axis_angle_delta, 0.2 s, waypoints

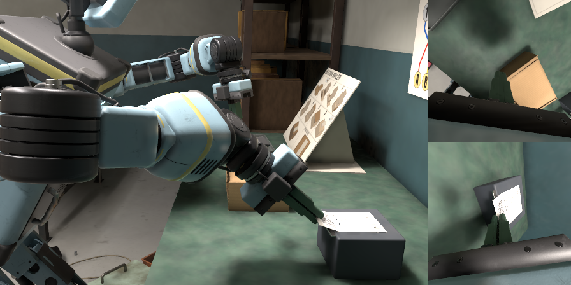R 600 -283 951, 77 0 -64, 64 0 77, 2. L 495 193 999, 17 -11 -98, 62 -76 19, 0. Base. Camera 423 -941 1253, 1 97 -26, 100 0 1

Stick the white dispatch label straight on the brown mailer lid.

right position: 0.1 0.0 -0.4; rotation: -0.01 1.00 0.00 0.3; gripper: 0.0
left position: 0.1 0.0 -0.1; rotation: -0.04 1.00 -0.02 0.1
base: 0.0 0.0 0.0
